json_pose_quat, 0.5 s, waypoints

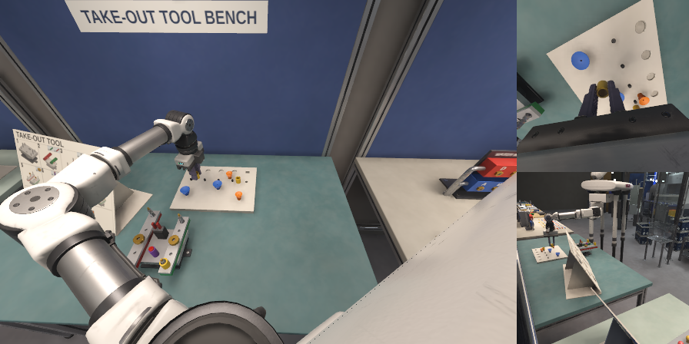R 816 -90 103, 2 0 -100, 73 -68 1, 19. Base. Camera 242 -40 628, 62 -35 -70, -49 -87 0
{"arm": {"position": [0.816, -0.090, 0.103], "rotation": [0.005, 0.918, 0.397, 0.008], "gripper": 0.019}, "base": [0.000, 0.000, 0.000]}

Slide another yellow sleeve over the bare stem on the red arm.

{"arm": {"position": [0.726, 0.090, 0.149], "rotation": [0.001, 0.918, 0.396, 0.002], "gripper": 0.000}}
